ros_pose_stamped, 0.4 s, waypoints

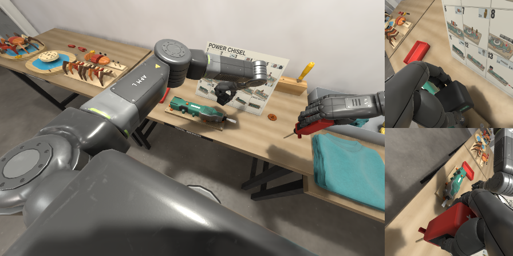R 447 -223 253, 20 6 -98, -17 99 3, 29, tips 11 25 124, 22 68 127, 5 70 127, -12 54 120, -28 61 108. L 575 96 128, 0 0 -100, -34 -94 0, 40, tips 15 -21 124, 23 -76 125, 6 -76 125, -10 -42 56, -22 -41 51. Base. Head 26 57. Camera 57 27 612, 48 24 -84, 43 -90 0
right_pose: {position: {x: 0.4474, y: -0.2227, z: 0.2532}, orientation: {x: -0.082, y: 0.991, z: 0.023, w: 0.103}}
right_gripper: {position: 0.0291}
right_thumb: {thumb_x: 0.0114, thumb_y: 0.0251, thumb_z: 0.1243}
right_index: {index_x: 0.0216, index_y: 0.0683, index_z: 0.1267}
right_middle: {middle_x: 0.0053, middle_y: 0.0702, middle_z: 0.1273}
right_ring: {ring_x: -0.0125, ring_y: 0.0537, ring_z: 0.1195}
right_little: {little_x: -0.0278, little_y: 0.0612, little_z: 0.1084}
left_pose: {position: {x: 0.5752, y: 0.0962, z: 0.1278}, orientation: {x: 0.985, y: -0.172, z: -0.001, w: 0.000}}
left_gripper: {position: 0.0396}
left_thumb: {thumb_x: 0.0151, thumb_y: -0.0213, thumb_z: 0.1242}
left_index: {index_x: 0.0235, index_y: -0.0759, index_z: 0.1254}
left_middle: {middle_x: 0.0057, middle_y: -0.0760, middle_z: 0.1251}
left_ring: {ring_x: -0.0105, ring_y: -0.0423, ring_z: 0.0559}
left_little: {little_x: -0.0218, little_y: -0.0415, little_z: 0.0511}
base: {forward: 0.0000, left: 0.0000, turn_left: 0.000}
head: {pan: 0.450, tilt: 1.000}

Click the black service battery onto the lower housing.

right_pose: {position: {x: 0.4470, y: -0.2214, z: 0.2546}, orientation: {x: -0.082, y: 0.991, z: 0.023, w: 0.104}}
right_gripper: {position: 0.0142}
right_thumb: {thumb_x: 0.0177, thumb_y: 0.0650, thumb_z: 0.1083}
right_index: {index_x: 0.0204, index_y: 0.0429, index_z: 0.1173}
right_middle: {middle_x: 0.0052, middle_y: 0.0532, middle_z: 0.1211}
right_ring: {ring_x: -0.0125, ring_y: 0.0536, ring_z: 0.1194}
left_pose: {position: {x: 0.5675, y: 0.1159, z: 0.1301}, orientation: {x: 0.976, y: -0.218, z: -0.001, w: 0.000}}
left_gripper: {position: 0.0252}
left_thumb: {thumb_x: 0.0189, thumb_y: -0.0571, thumb_z: 0.1113}
left_index: {index_x: 0.0217, index_y: -0.0562, index_z: 0.1211}
left_middle: {middle_x: 0.0053, middle_y: -0.0584, middle_z: 0.1197}
left_ring: {ring_x: -0.0107, ring_y: -0.0426, ring_z: 0.0557}
left_little: {little_x: -0.0213, little_y: -0.0415, little_z: 0.0510}
base: {forward: 0.0000, left: -0.0001, turn_left: 0.000}
